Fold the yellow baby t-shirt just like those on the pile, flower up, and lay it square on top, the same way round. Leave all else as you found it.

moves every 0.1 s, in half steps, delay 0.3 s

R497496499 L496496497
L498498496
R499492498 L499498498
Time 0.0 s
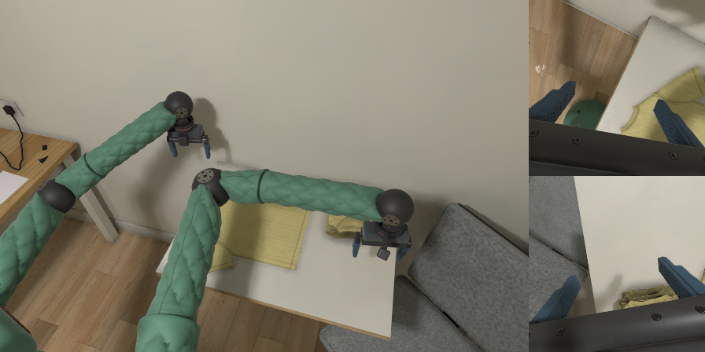C546 R571722381499600499401499512110e455690419 L428717482499600501599501490110e323711433

R498488496e498502501 Le508500498
R498484496e498500501
R496482497e496494502 Le505496497
R497480499e498494501
R499474498e500486500
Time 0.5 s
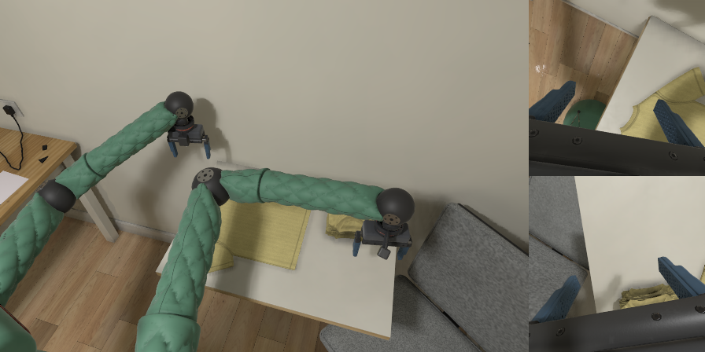C546 R571721381499600499401499512110e455688419 L429717483499600500599501490110e323711433

R499472498e498484501 Le504496498
R497468499e498482501 Le504492498
R497464499e496478502 L497496499e503486496
R498464496e498476501 Le503488496
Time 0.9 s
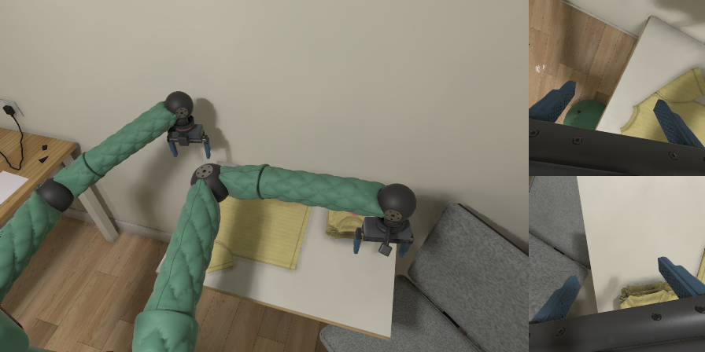C546 R571716381499600499401499512110e455684419 L429717482499600500599501489110e323709432

R498462496e498476501 Le503490496
R499460498e498476501 Le504490496
R497454499e498470501 Le504486496
R496454497e498470501 Le504486496
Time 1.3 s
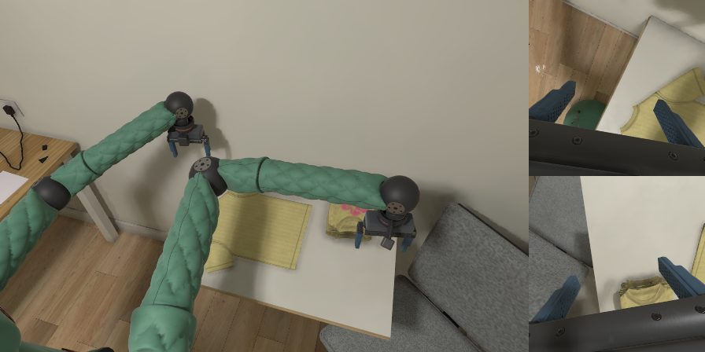C546 R571709381499600499401499512110e455677419 L429717482499600500599501490110e321706432

R498452496e498470501 Le504486496
R499456498e498472501 Le504486496
R499462498e498476501 Le504486496
R497464499e496476502 Le506486495
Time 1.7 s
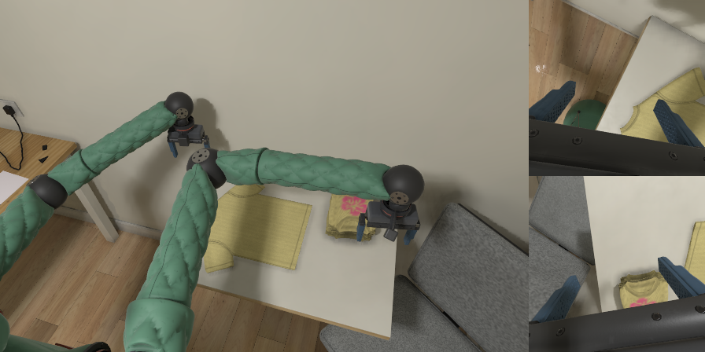C546 R571700381499600499401499512110e455668419 L429717483499600500599501490110e320703431

R496458497e496472502 Le505484493
R496452497e498468501 Le505482493
R498450496e498464501 Le504480494
R498454496e498468501 Le506482495
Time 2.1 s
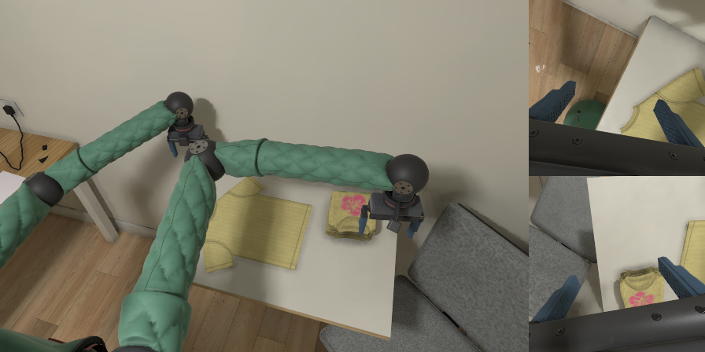C546 R571692381499600499401499512110e455660419 L429717483499600500599501490110e319699430

R499460498e498474501 Le506484495
R497462499e498474501 Le506484495
R497460499e496474502 Le508482494
R498458496e496472502 Le507482492
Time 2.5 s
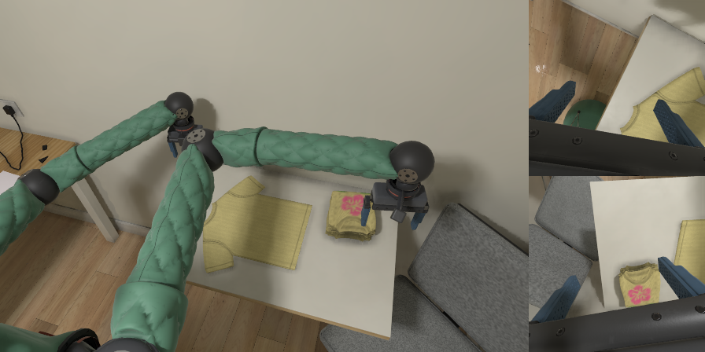C546 R571683381499600499401499512110e455652419 L429717482499600500599501489110e318695429

R498454496e498466501 Le507478492
R496458497e496468502 L498496496e508478494
R497460499e496472502 Le508480494
R499460498e498474501 Le508480494
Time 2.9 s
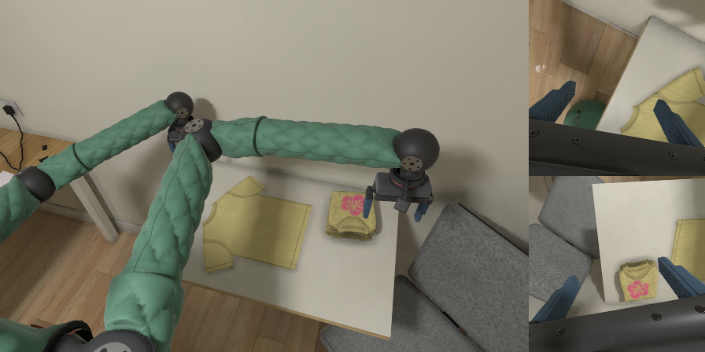C546 R571675381499600499401499512110e455643419 L429717483499600500599501489110e318690428

R498464496e498476501 L497496499e510480493
R496466497e496478502 Le511482495
R497470499e496482502 Le511484495
R497472499e498486501 Le512488496
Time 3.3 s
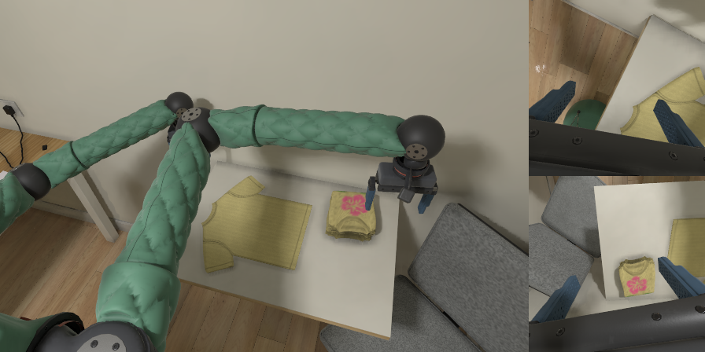C546 R571667381499600499401499512110e455635419 L429717483499600500599501490110e317686426

R499474498e498488501 Le512490496
R498480496e498492501 Le512492496
R498484496
R496486497e496500502 L497492499e513494498
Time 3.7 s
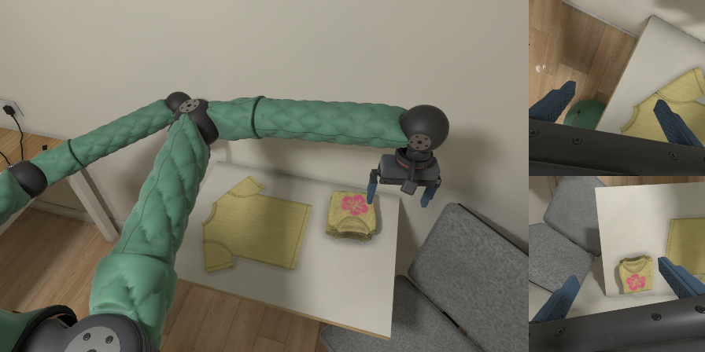C546 R571662381499600499401499512110e455630419 L429717482499600500599501489110e317683426

hold
L499494498
L498498496
R499494498
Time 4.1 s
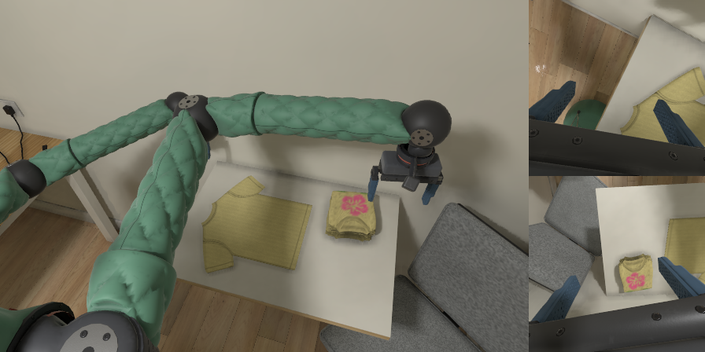C546 R571660381499600499401499512110e455627419 L429716483499600500599501489110e317681425

hold
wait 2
R496496496
R495496494496502500500e494506501
R495496489491504500500e487498502
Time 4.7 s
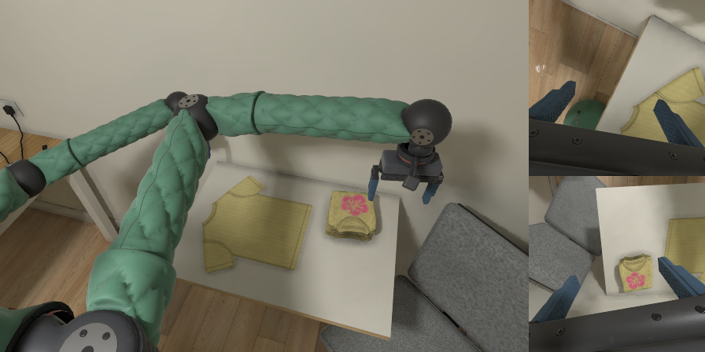C546 R571660381499600499401499512110e455627419 L429717482499600500599501490110e317682425

R492494484487504500500e483492502
R490494480484506499500e485492501
R490492476479506499500e479488502
R490488471475506499500e480484501
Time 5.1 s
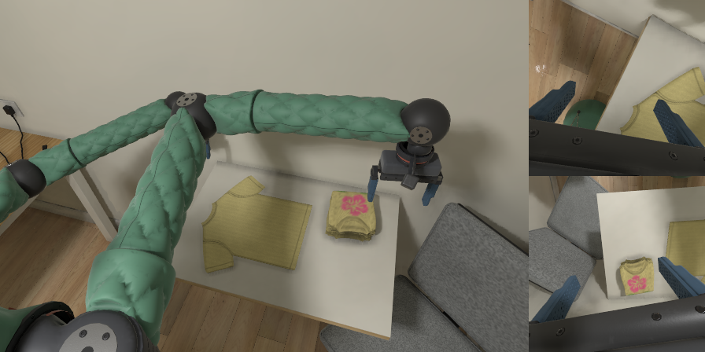C546 R570660379499600493401500514110e453625419 L429717483499600500599501490110e317682425

R489486470471506496500e478482500
R489480470469504495500e473478500
R490472467465502493500e466472499
R493466468462500492500e468474498
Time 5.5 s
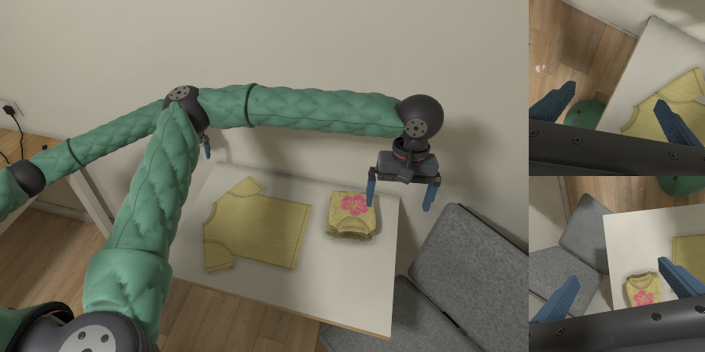C546 R568659374500597476402504518110e449620419 L429717483499600500599501490110e317681425

R497458470460496491500e465472497
R500450473458494487500e464468495
R503442479459490485500e462468495
R508436485461486484500e463470494
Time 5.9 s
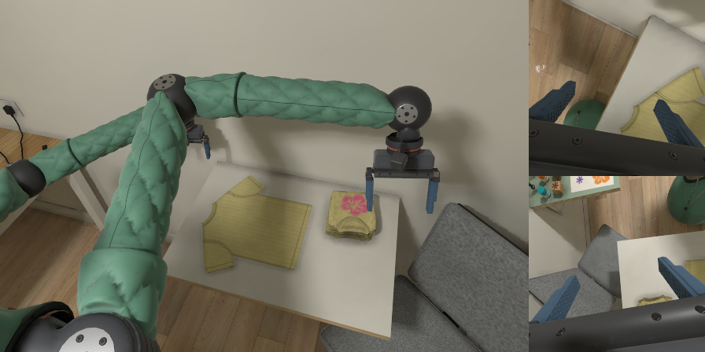C546 R567652367505587451402514516110e442611418 L429717483499600500599501490110e317682425

R512428492460482482500e462468492
R517422503461478479500e460470491
R521418514461474479500e459468489
R521418525465472479500e463472489
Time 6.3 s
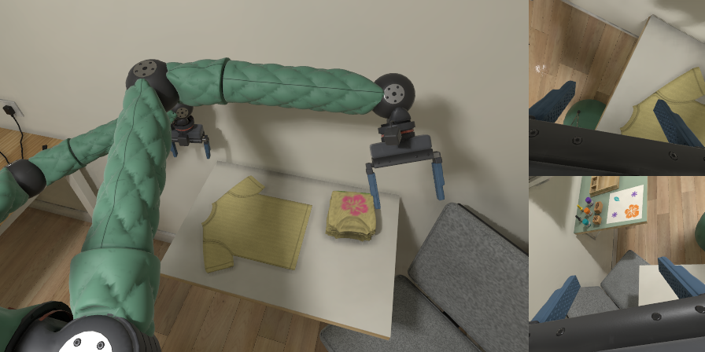C546 R570640364520567429404529500110e434601416 L429717482499600500599501490110e317681425

R522418536468470480500e463476489
R522418545471466481500e465478488
R520422553473466482500e465478488
R517424561476464483500e468480489
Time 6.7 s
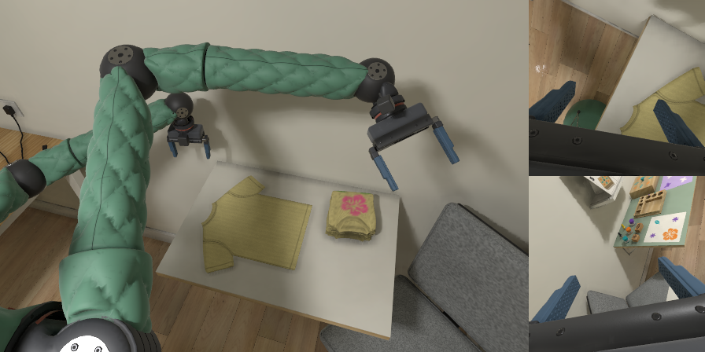C546 R575622370545542421413539471110e424591413 L429717482499600500599501490110e317681425

R514432564479464486500e470482488
R510438564480466487500e472486489
R507444564483468488500e478488491
R502448562487470491500e479488490
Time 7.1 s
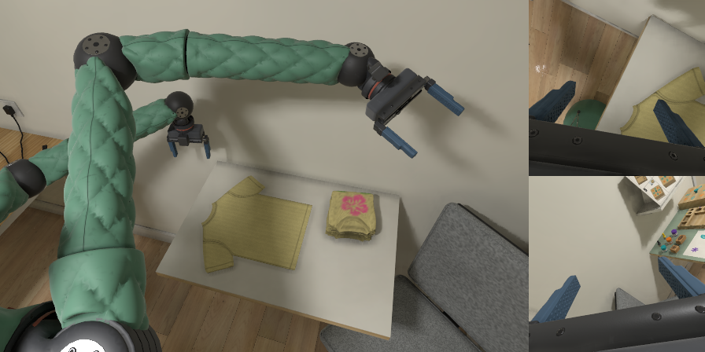C546 R579607383568522430429541443110e416583409 L429717482499600500599501490110e317681425

R499456556488474493500e483492493
R497464548490478494500e487496495
R494470543493480495500e489498496
R494478532494484496500e493502499
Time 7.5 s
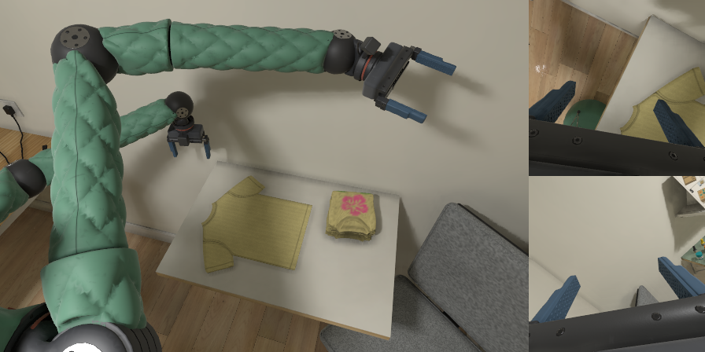C546 R581597397583509445446538425110e411578405 L429717482499600500599501490110e317682425

R495484521495490498500e498504501
R496488511497494499500e502506504
R497492504e505508506
Re508510507
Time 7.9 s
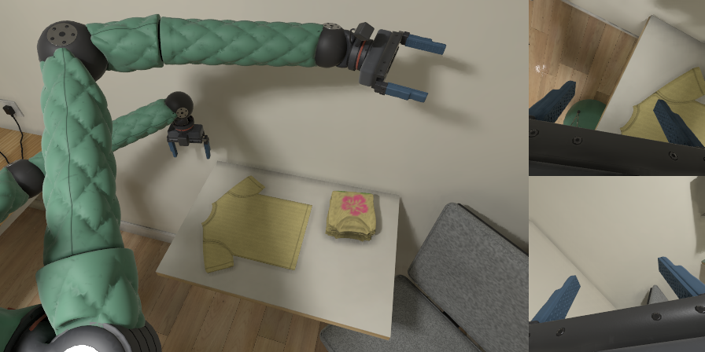C546 R580592405589505455456535417110e408576403 L429717483499600500599501490110e317681425

hold
hold
hold
hold
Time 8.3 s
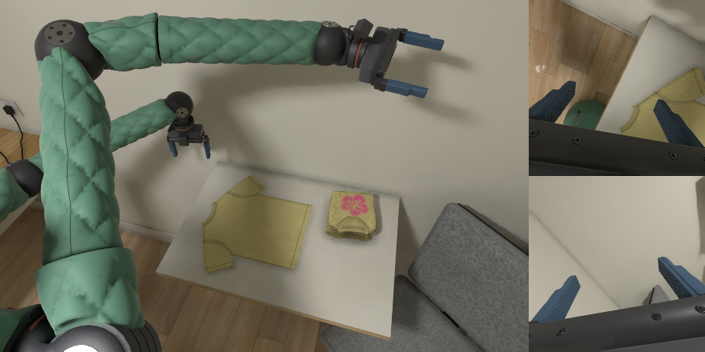C546 R580592405590504456457535417110e407576403 L429717482499600500599501490110e317682425

hold
R495492494
hold
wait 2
R508498503489494505500
